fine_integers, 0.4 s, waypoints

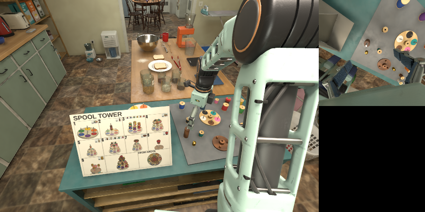R 493 -2 169, -1 -4 -100, 88 -48 1, 138. Base. Head 5 44. Camera 2 142 711, 72 6 -69, 8 -100 0
49255,-200,16857,26741,15946,-442,13799,0,0,0,824,7638

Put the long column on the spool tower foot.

49866,3062,15636,26435,17051,-39,13800,-7,81,-4,824,7638
